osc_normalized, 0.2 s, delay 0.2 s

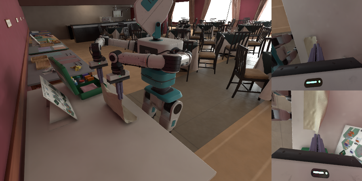R 455 -192 1030, 0 0 -100, 100 -2 0, 2. L 460 115 1031, 0 0 -100, 100 -2 -1, 2. Base. Camera 820 818 1500, -49 -73 -48, -82 58 -3

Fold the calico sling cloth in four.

[0.138, 0.002, -0.108, 0.000, 0.000, 0.000, 0.99, 0.136, -0.006, -0.106, 0.000, 0.000, 0.000, 1.00, 0.000, 0.000, 0.000]
